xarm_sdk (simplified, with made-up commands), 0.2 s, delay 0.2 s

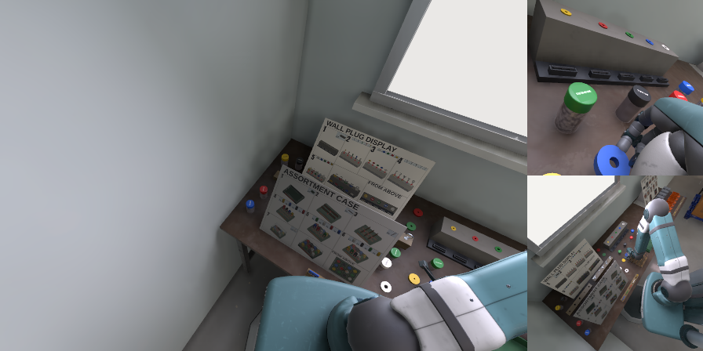R 285 -347 30, 15 6 -99, 30 -95 -1, 18, tips 16 23 106, 17 69 108, 6 44 68. Base. Camera 11 189 910, 56 12 -82, 21 -98 0
arm.set_servo_cartesian([285.5, -347.3, 29.7, -179.5, -9.3, 17.4])
arm.set_gripper_position(161)
arm.move_thumb(16.4, 23.3, 106.5)
arm.move_index(17.0, 69.0, 107.8)
arm.move_middle(6.4, 44.0, 68.1)
base.move(0.0, 0.0, 0.0)

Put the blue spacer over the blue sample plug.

arm.set_servo_cartesian([292.0, -360.8, 41.0, -179.4, -9.3, 17.3])
arm.set_gripper_position(142)
arm.move_thumb(16.4, 24.2, 106.0)
arm.move_index(17.0, 66.8, 106.7)
arm.move_middle(6.4, 44.3, 68.1)
base.move(0.2, 0.0, 0.0)
